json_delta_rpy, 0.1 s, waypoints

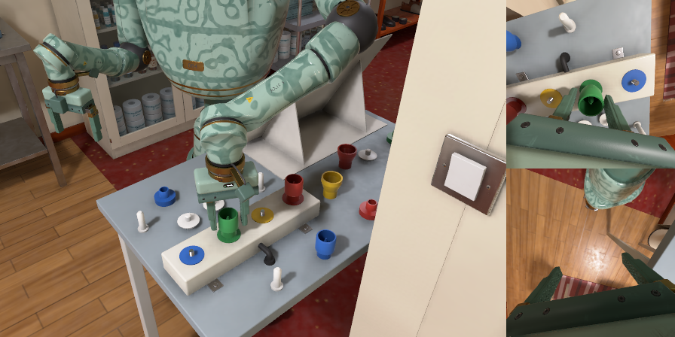R 332 -250 84, 0 0 -100, 0 100 0, 110. L 504 244 84, 0 1 -100, 55 -84 0, 49. Base. Camera 1072 511 675, -75 -28 -60, -35 94 -1

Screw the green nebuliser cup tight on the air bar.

{"right": {"position": {"x": 0.1, "y": -0.2, "z": 0.2}}, "left": {"position": {"x": -0.3, "y": -0.7, "z": -0.5}, "rotation": {"roll": 0.0, "pitch": 0.0, "yaw": 39.1}}}
